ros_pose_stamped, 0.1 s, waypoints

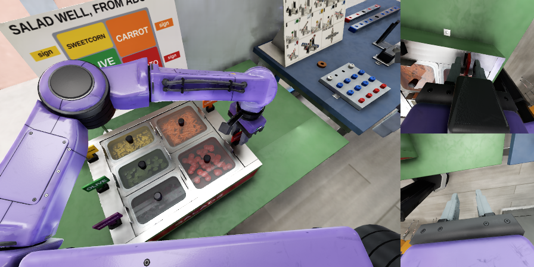R 338 -471 1063, 0 0 -100, 50 -87 0, 40. L 411 -150 931, 0 0 -100, -88 -47 0, 30. Base. Head -4 58. Camera 119 -5 1429, 53 -4 -85, -7 -100 0
right_pose: {position: {x: 0.3381, y: -0.4713, z: 1.0626}, orientation: {x: -0.966, y: -0.259, z: -0.001, w: 0.001}}
right_gripper: {position: 0.0396}
left_pose: {position: {x: 0.4113, y: -0.1501, z: 0.9310}, orientation: {x: -0.857, y: 0.516, z: -0.001, w: 0.001}}
left_gripper: {position: 0.0305}
base: {forward: 0.0000, left: 0.0000, turn_left: 0.000}
head: {pan: -0.071, tilt: 1.012}

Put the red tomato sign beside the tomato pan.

right_pose: {position: {x: 0.3378, y: -0.4713, z: 1.0627}, orientation: {x: -0.965, y: -0.263, z: 0.000, w: 0.000}}
left_pose: {position: {x: 0.4120, y: -0.1406, z: 0.9904}, orientation: {x: -0.859, y: 0.512, z: 0.001, w: 0.001}}
left_gripper: {position: 0.0335}
base: {forward: 0.0000, left: 0.0000, turn_left: -0.001}
head: {pan: -0.073, tilt: 0.994}
